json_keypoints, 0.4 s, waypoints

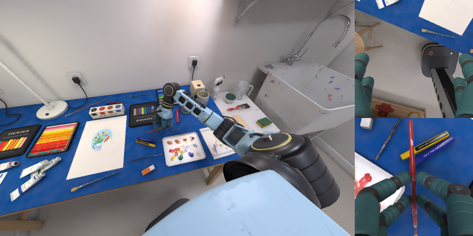R 489 -180 92, -9 45 -89, 98 19 0, 3, tips 19 -11 131, 19 9 131, -19 10 132, -19 -10 131. L 465 328 404, 0 0 -100, 0 -100 0, 112, tips 19 66 131, 19 -66 131, -19 -66 131, -19 66 131. Base. Head -34 49. Camera 118 -44 613, 54 -37 -75, -56 -83 0
{"right": {"points": [499.5, -234.5, 198.3, 477.5, -182.3, 91.9, 500.4, -177.9, 91.9], "thumb": [18.6, -10.6, 130.9], "index": [18.6, 8.9, 130.7], "middle": [-18.6, 10.3, 131.6], "ring": [-18.6, -9.7, 131.1]}, "left": {"points": [465.6, 328.0, 524.0, 465.4, 262.0, 404.1, 465.4, 393.7, 403.9], "thumb": [18.6, 66.1, 131.1], "index": [18.6, -66.1, 131.0], "middle": [-18.6, -66.1, 131.0], "ring": [-18.6, 66.1, 131.1]}, "base": [0.0, 0.0, 0.000], "head": [-0.599, 0.852]}

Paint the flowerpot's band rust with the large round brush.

{"right": {"points": [490.6, -239.2, 200.6, 475.2, -175.8, 99.4, 495.1, -174.0, 99.4], "thumb": [18.6, -8.5, 129.7], "index": [18.6, 4.0, 129.0], "middle": [-18.6, 5.3, 128.6], "ring": [-18.6, -5.7, 129.1]}, "left": {"points": [465.4, 328.0, 524.0, 465.3, 262.0, 404.1, 465.3, 393.7, 404.0]}}
